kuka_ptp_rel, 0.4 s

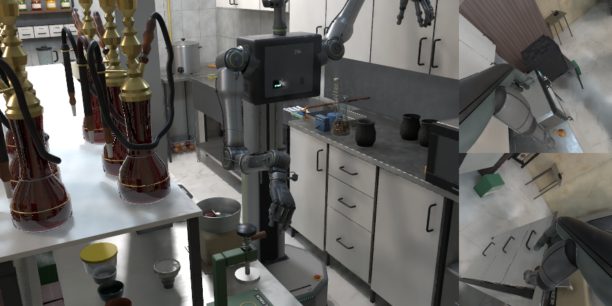R joints 17 9 94 -13 -74 -3, 666 -370 927, 0 -41 -91, 100 1 0, 30, tips 18 22 148, 18 87 149, 8 52 87, -12 49 75, -26 47 69. L joints 22 143 115 132 -56 25, 445 408 1588, 0 0 -100, -100 0 0, 114, tips 18 13 147, 25 -124 148, 5 -124 149, -15 -125 145, -33 -123 122. Torso joints 922. Camera 2057 -1170 1775, -86 39 -33, 42 91 -3

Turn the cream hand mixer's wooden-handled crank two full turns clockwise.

R: PTP_REL {A1 0.26, A2 -0.18, A3 -0.01, A4 -0.18, A5 -0.24, A6 -0.05}
R: GRIP(30.8)
R: SET_thumb({thumb_x 0.1, thumb_y 1.4, thumb_z 0.0})
R: SET_ring({ring_x 0.0, ring_y -1.1, ring_z 3.2})
R: SET_little({little_x 0.9, little_y -1.2, little_z 1.6})
L: PTP_REL {A1 0.05, A2 -0.11, A3 0.00, A4 -0.10, A5 -0.08, A6 0.05}
